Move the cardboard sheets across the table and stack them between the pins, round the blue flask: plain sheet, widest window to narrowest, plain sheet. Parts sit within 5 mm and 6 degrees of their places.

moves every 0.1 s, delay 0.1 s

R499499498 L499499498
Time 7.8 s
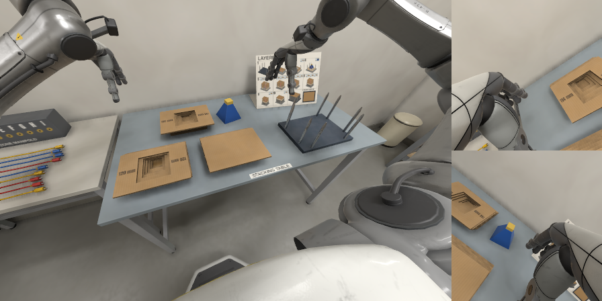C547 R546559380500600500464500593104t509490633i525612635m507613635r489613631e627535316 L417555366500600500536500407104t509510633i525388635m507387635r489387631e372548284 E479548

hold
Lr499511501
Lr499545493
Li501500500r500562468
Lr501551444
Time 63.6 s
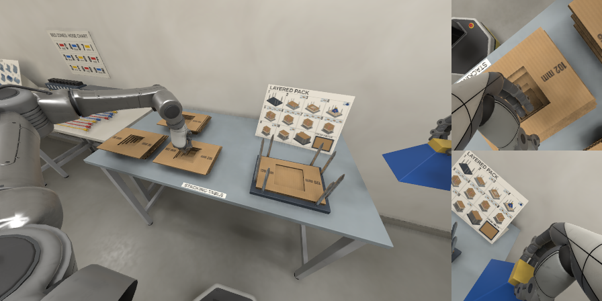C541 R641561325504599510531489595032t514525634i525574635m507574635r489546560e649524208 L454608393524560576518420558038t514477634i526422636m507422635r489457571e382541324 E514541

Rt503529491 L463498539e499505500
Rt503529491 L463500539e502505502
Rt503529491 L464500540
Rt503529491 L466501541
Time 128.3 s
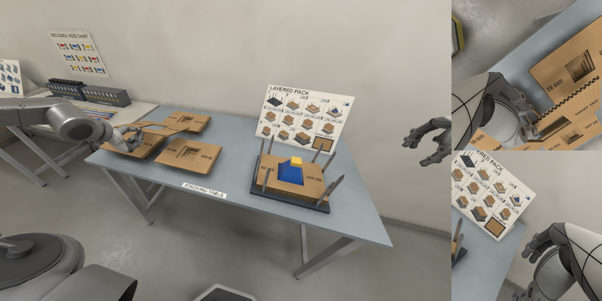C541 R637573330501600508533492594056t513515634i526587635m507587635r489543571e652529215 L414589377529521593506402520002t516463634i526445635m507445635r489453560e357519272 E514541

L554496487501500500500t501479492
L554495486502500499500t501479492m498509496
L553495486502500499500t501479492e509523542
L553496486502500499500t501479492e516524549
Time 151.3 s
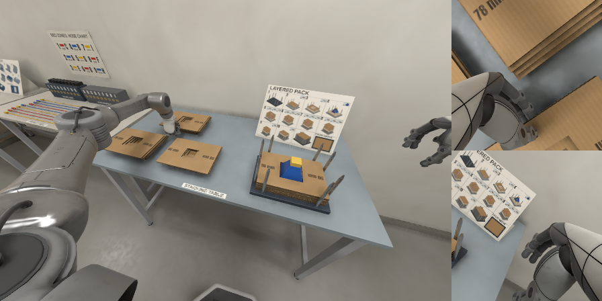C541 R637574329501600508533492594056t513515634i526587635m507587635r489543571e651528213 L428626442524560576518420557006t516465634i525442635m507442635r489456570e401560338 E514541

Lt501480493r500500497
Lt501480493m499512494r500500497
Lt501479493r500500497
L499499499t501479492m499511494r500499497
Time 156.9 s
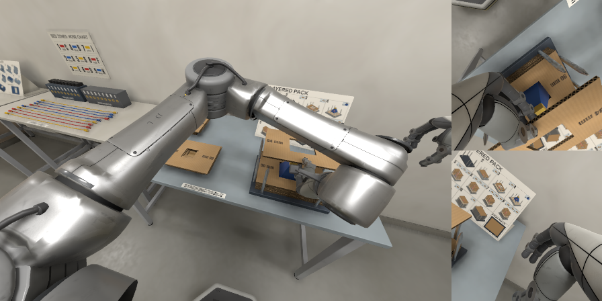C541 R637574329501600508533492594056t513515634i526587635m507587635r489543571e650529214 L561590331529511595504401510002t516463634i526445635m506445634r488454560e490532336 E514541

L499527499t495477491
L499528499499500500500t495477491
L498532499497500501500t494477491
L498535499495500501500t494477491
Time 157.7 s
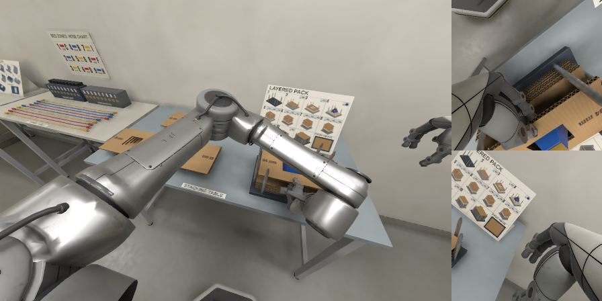C541 R637574329501600508533492594056t513515634i526587635m507587635r489543571e650529214 L561614331529518594507402517002t516463634i526445635m506445634r488454560e492548336 E514541

Lt494477491
Lt494477491i498506497
Lt493477491
Lt493477491
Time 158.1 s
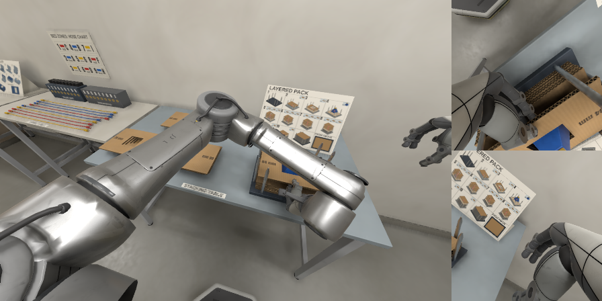C541 R637574329501600508533492594056t513515634i526587635m507587635r489543571e650529214 L561616331529518594507402517002t516463634i526445635m506445634r488454560e492549336 E514541

Lt493477491i498507497
L498499500t493478491
Lt493478491m500506497
Lt493478491
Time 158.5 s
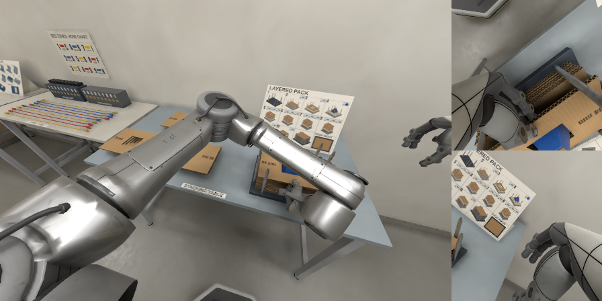C541 R637574329501600508533492594056t513515634i526587635m507587635r489543571e650529214 L561615331529518594507402517002t516463634i526445635m506445634r488454560e492549336 E514541

Lt493478491
Lt493478491
L499499499497499500500t496489497i499503499m499503499
L499497500491499502500t500500501i500501500m500501500
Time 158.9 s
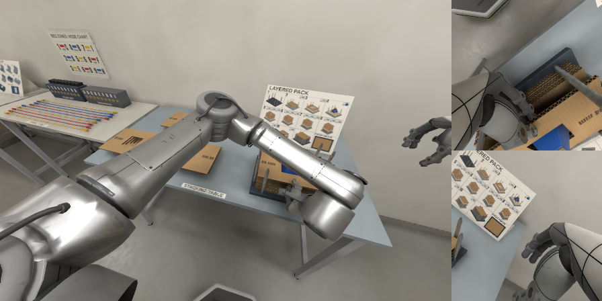C541 R637574329501600508533492594056t513515634i526587635m507587635r489543571e650529214 L561616331529518594507402517002t516463634i526445635m507445634r488454560e492549336 E514541

L499496501487500503500t500501500i500499500m500499500
L499496500486500504500
L499497499486500504500t500500499i500499500m500499500
L499498500487500504500i500499500m500499500e492502505
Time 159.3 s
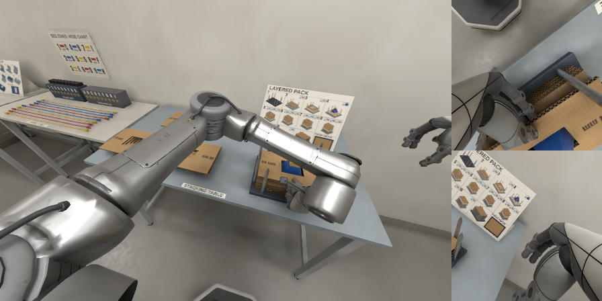C541 R637574329501600508533492594056t513515634i526587635m507587635r489543571e650529214 L561615331527534590511406533006t516466634i526444635m507444635r488454560e487549339 E514541

L499500500487500503500t499504500i500494500m500495500r500500501
L499501499486500503500t499508500i501489500m500486500r500502505
L498501496489500503500t499509500i500485500m500485500r501501506
L496499491t499509500i500486500m500486500r501501506
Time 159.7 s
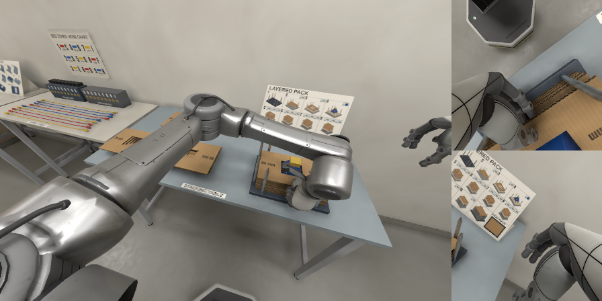C541 R637574329501600508533492594056t513515634i526587635m507587635r489543571e650529214 L561616331525553581516415551016t515470634i526437635m507437635r488455562e483551341 E514541

L493497483499500500500i500489501r500501506
L490496475t500502500m500496500
L478495477i500498500r500501503
L461494488t500498500
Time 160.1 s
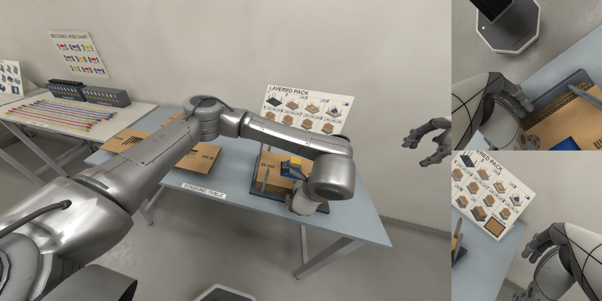C541 R637574329501600508533492594056t513515634i526587635m507587635r489543571e650529214 L558616324524557578517418555039t514478634i526422635m507423635r489456570e484552340 E514541

L449494502
L444496512
L444498517
L445500519
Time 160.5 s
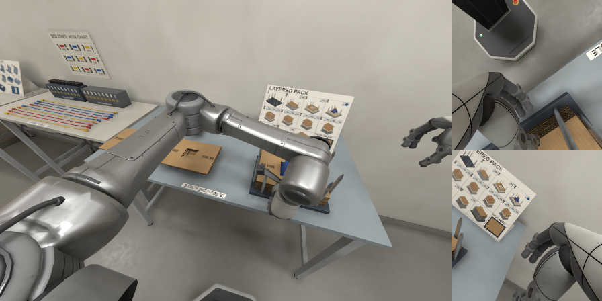C541 R637574329501600508533492594056t513515634i526587635m507587635r489543571e650529214 L540614324525557578517418554038t514476634i526422635m507423635r489457571e469550346 E514541

L445500519
L445500519e439494502
L445500519e437492498
L445499518e436492493
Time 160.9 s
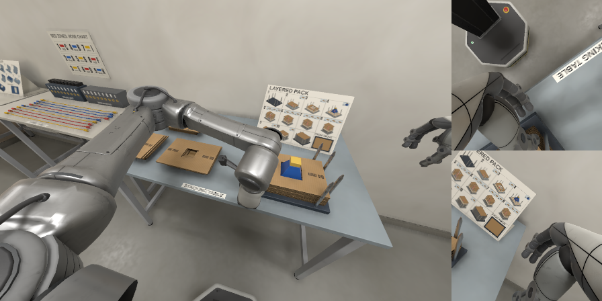C541 R637573329501600508533492594056t513515634i526587635m507587635r489543571e650528214 L517614332525557578517418554038t514476634i526422635m507423635r489457571e443548349 E514541

L445499518e434491488
L444501517
L445499517
L445499516
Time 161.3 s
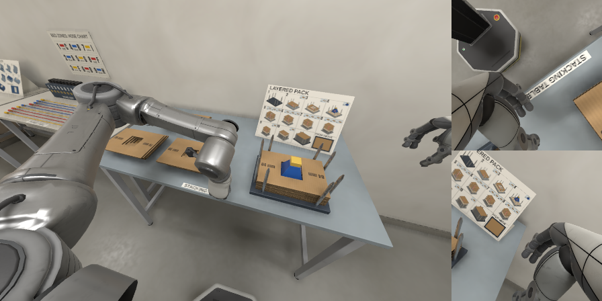C541 R637573329501600508533492594056t513515634i526587635m507587635r489543571e651528214 L494614340525557578517418554038t514476634i526422635m507423635r489457571e415544344 E514541

L445499516
L445499516e441486460
L445499516e446484456
L445499516e451485453
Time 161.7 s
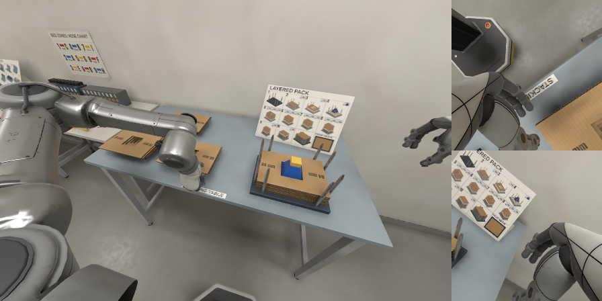C541 R637573329501600508533492594056t513515634i526587635m507587635r489543571e651528214 L471614347524557578517418555038t514476634i526422635m507423635r489457571e388540329 E514541

L445499516
L446499516
L446499515
L445499516
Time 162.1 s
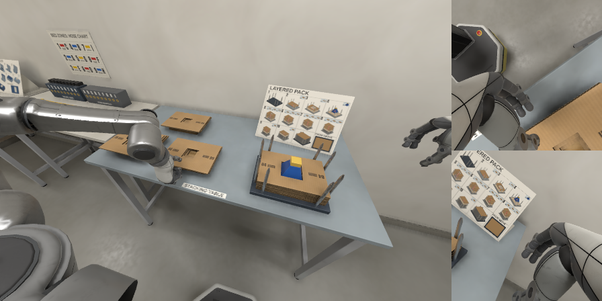C541 R637573329501600508533492594056t513515634i526587635m507587635r489543571e651529214 L449614354524557578517418555038t514476634i526422635m507423635r489457571e369534308 E514541

L445499516
L446499516
L446499515
L446499515
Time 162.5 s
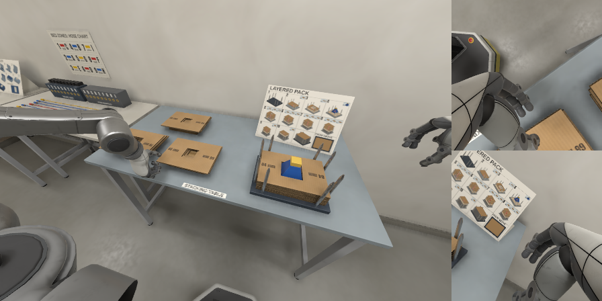C541 R637573329501600508533492594056t513515634i526587635m507587635r489543571e651529214 L426613362524557578517418555038t514476634i526422635m507423635r489457571e359529290 E514541

L446499515
L446499516
L446498516
L446498515
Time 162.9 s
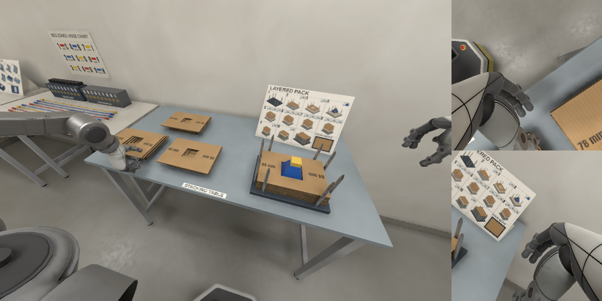C541 R637573330501600508533492594056t513515634i526587635m507587635r489543571e651529214 L403613369524557578517418555038t514476634i526422635m507423635r489457571e357526280 E514541

L446499515
L446499515
L450499514
L456499512
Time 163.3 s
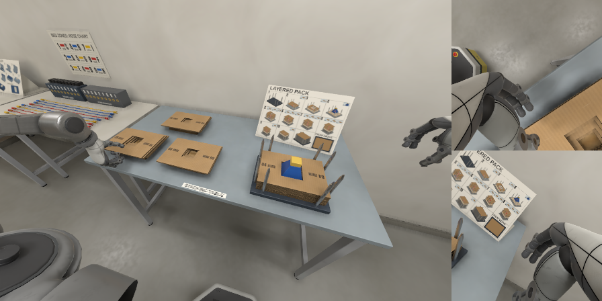C541 R637573330501600508533492594056t513515634i526587635m507587635r489543571e651529214 L379613376524557578517418555038t514476634i526422635m507423635r489457571e356525277 E514541

L470498509
L486499503
hold
hold
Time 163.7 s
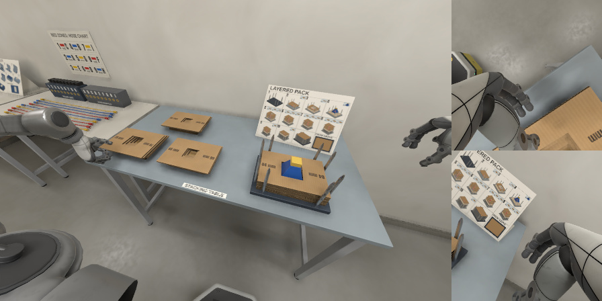C541 R637573329501600508533492594056t513515634i526587635m507587635r489543571e652529214 L366613380524557578517418555038t514476634i526422635m507423635r489457571e356526277 E514541

hold
hold
hold
L502499499
hold
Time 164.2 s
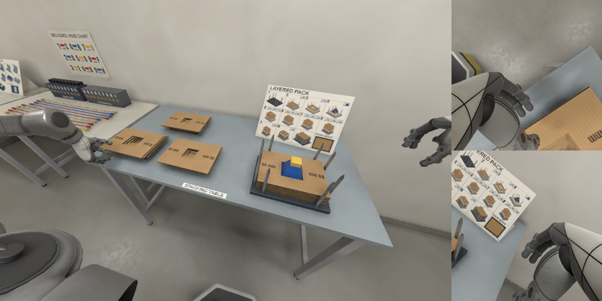C541 R637573330501600508533492594056t513515634i526587635m507587635r489543571e651529214 L366613380524557578517418555038t514476634i526422635m507423635r489457571e356526277 E514541

hold
hold
L503511505t501497500i500503500m500503500
L505522511t501495500i500504500m500504500
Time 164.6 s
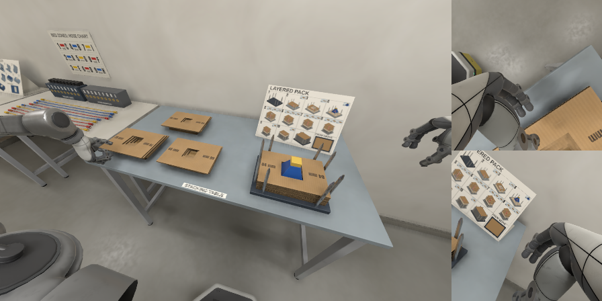C541 R637573330501600508533492594056t513515634i526587635m507587635r489543571e651529214 L367613380524557578517418554038t514476634i526422635m507423635r489457571e356526277 E514541

L505526513i500504500m500504500
L504522512t501496500i500504500m500504500e504511520
L504515509t501497500i500504500m500504500
L504507507500500500500t501497500i500504500m500504500
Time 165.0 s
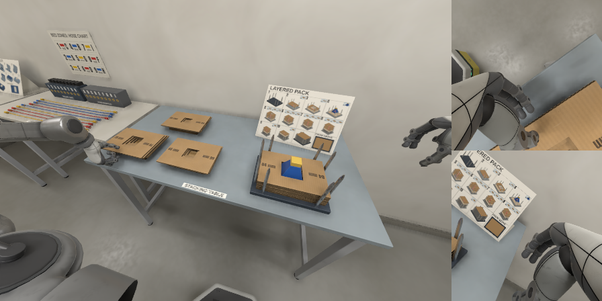C541 R637574330501600508533492594056t513515634i526587635m507587635r489543571e652529214 L369623385524557578517418555027t515471634i526427635m507428635r489457571e357532285 E514541

Lt501497500i500504500m500504500
Lt501497500i500504500m500504500
L500499499t501497500i499504500m500504500
Lt501496500i499504500m500504500
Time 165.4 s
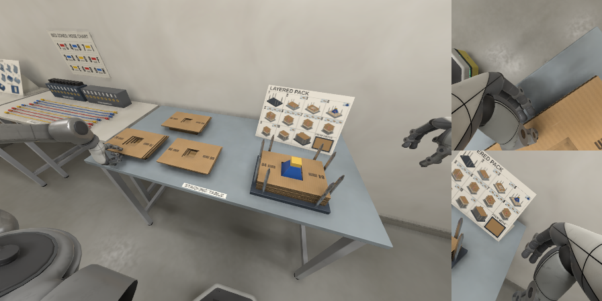C541 R637574329501600508533492594056t513515634i526587635m507587635r489543571e651529214 L369626387524557578517418555018t516467634i526432635m507433635r489457571e358533288 E514541

Li500504500m500504500
Lt500501500i500504500m500504500
Li500504500m500504500
Li500505500m500504500
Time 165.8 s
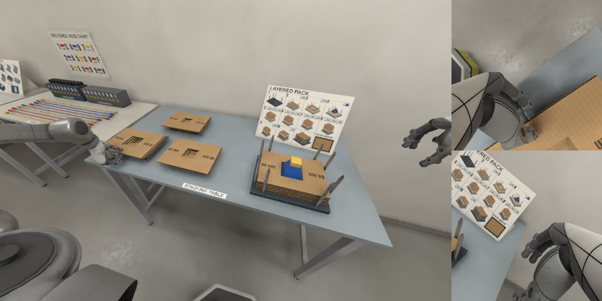C541 R637574329501600508533492594056t513515634i526587635m507587635r489543571e651529214 L369626387524557578517418555011t516465634i526437635m507438635r489457571e358533288 E514541

Lt500501500i500505500m500505500
Li500505500m500502500
Lt501494499i499501499m500501499
Lt502484496i499504498m499504497r500499498
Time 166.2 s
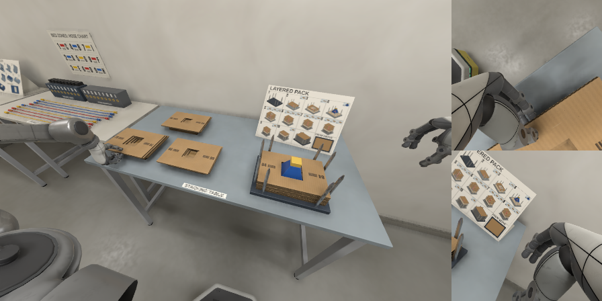C541 R637574329501600508533492594056t513515634i526587635m507587635r489543571e651529214 L369626387524557578517418555009t515468634i526442636m507442636r489457571e358533288 E514541

L500498498501500500500t502477492i498508496m499508495r500500497
L499497494504500499500t502478493i498510496m499510495r500500497
L498496490509500497500t502479493i497511496m499511495r500500497
L498493491514500495500t502480493m499511495r500500497
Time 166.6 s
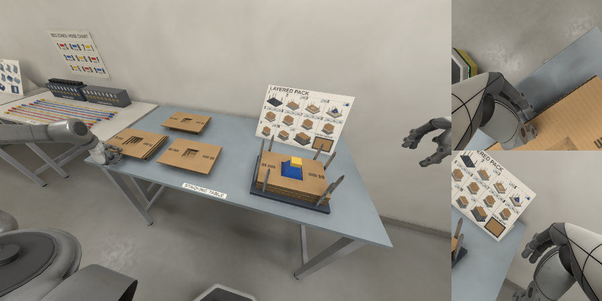C541 R637574329501600508533492594056t513515634i526587635m507587635r489543571e651529214 L369625386525555580517417553005t516463634i526442635m507442635r489457568e357533286 E514541

L499490494516500494500t501480493r500500497
L500490497515500495500t501479492r500499497
L501490499513500496500t502478492i499510496m499510496r500499497
L502489501512501497500t501477492r500499497
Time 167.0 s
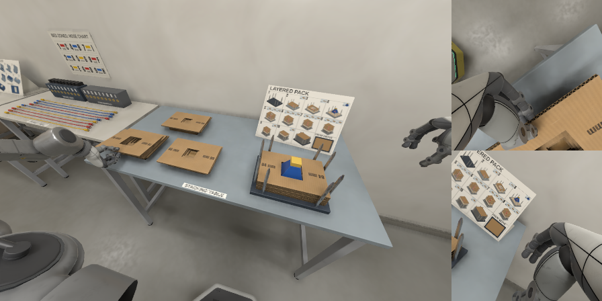C541 R637574330501600508533492594056t513515634i526587635m507587635r489543571e652529214 L369621385528536589510407535002t516463634i524445635m506444634r489456564e355529279 E514541

L498484500509500498500t501477492
L498469502506499499500t501476491i497507497m500507496r500499498
L506455505504499499500t501476491
L517453503503499500500t501476491i498507497r500498499
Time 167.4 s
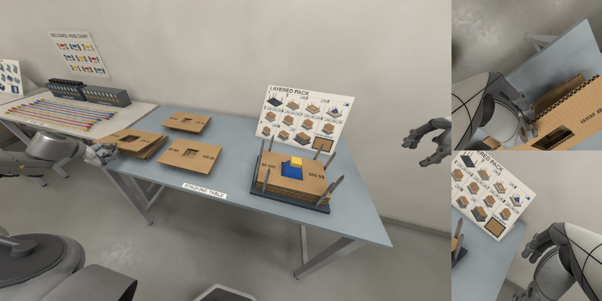C541 R637574329501600508533492594056t513515634i526587635m507587635r489543571e652529214 L369614386529524593507403523002t516464634i525446634m505446634r489455561e355526274 E514541

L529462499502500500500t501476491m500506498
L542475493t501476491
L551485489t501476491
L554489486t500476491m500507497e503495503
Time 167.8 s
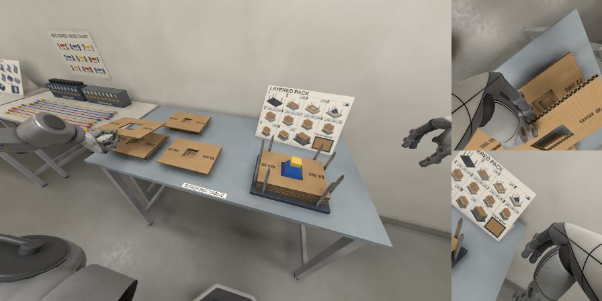C541 R637574330501600508533492594056t513515634i526587635m507587635r489543571e651529215 L380598386528521594506402520002t516464634i525446634m506446634r489453560e357519271 E514541

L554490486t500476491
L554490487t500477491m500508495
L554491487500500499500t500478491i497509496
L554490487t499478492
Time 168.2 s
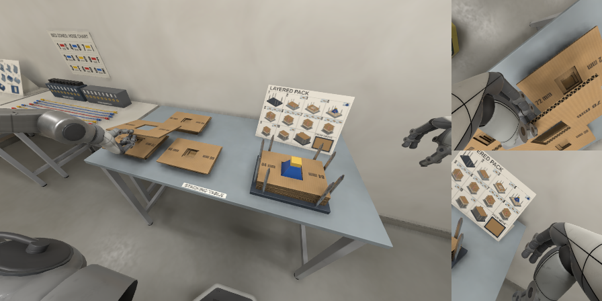C541 R637573330501600508533492594056t513515634i526587635m507587635r489543571e651529215 L403594380529521594506402520002t516462634i526444635m506444635r489453560e358517272 E514541

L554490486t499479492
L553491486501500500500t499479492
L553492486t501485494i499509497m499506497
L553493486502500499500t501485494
